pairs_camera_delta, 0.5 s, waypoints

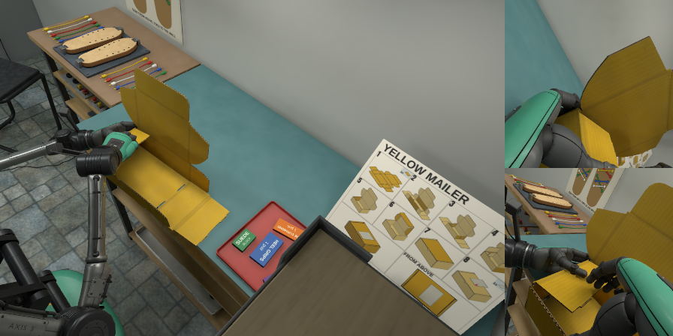R -377 -30 908, -27 38 89, 18 -89 43, 75, tips 15 2 125, 21 92 126, 4 92 125, -12 92 122, -27 90 109. L -366 -99 1007, 86 27 -44, -51 53 -68, 81, tips 24 0 125, 21 -95 126, 4 -97 125, -12 -99 122, -27 -106 101. Base. Camera 826, 10 -64 -76

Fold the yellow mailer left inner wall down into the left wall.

R: position x=+5 y=+14 z=+7 rotation rx=-0.1 ry=+0.0 rz=+0.0 grip=+21 thumb thumb_x=+0 thumb_y=-14 thumb_z=-2 index index_x=+0 index_y=+14 index_z=-1 middle middle_x=+0 middle_y=+14 middle_z=+0 ring ring_x=+0 ring_y=+11 ring_z=+0 little little_x=-1 little_y=+11 little_z=-5 | L: position x=+0 y=+6 z=+6 rotation rx=+0.0 ry=+0.2 rz=+0.1 grip=-9 thumb thumb_x=-10 thumb_y=-7 thumb_z=+0 index index_x=+0 index_y=+1 index_z=+0 middle middle_x=+0 middle_y=+5 middle_z=+0 ring ring_x=+0 ring_y=+1 ring_z=+0 little little_x=-1 little_y=+1 little_z=+1 | base forward=+0 left=+0 turn_left=+0.0
